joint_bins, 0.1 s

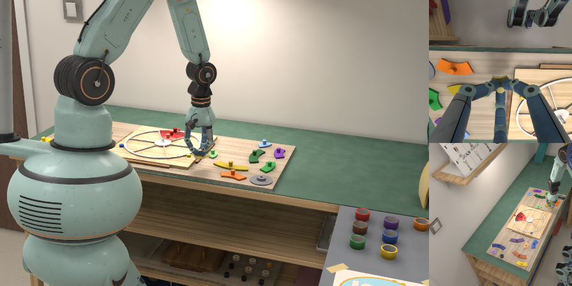R joints 32 27 129 15 17 -107, 294 -199 75, 0 0 -100, 48 88 0, 7, tips 0 -11 146, 10 5 146, -11 6 146. Torso joints 266. Base. Camera -1238 -747 734, 89 29 -36, 32 -95 2

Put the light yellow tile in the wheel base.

122 128 127 124 129 168 0 128 128 128 128 128 128 128 128 128 128 128 128 128
